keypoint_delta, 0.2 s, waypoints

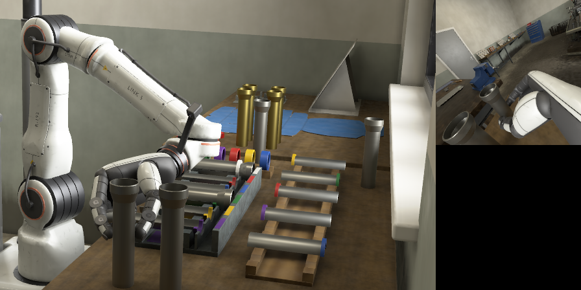R -136 411 1123, 8 47 -88, -100 0 -9, 15, tips 21 40 177, 21 90 178, 9 62 97, -14 57 87, -29 57 78. Camera 495, 1 23 97, 100 -5 0

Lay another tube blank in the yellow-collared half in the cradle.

R500500500485500499514500502t502523494i503478493m500500496r500501496l500501497
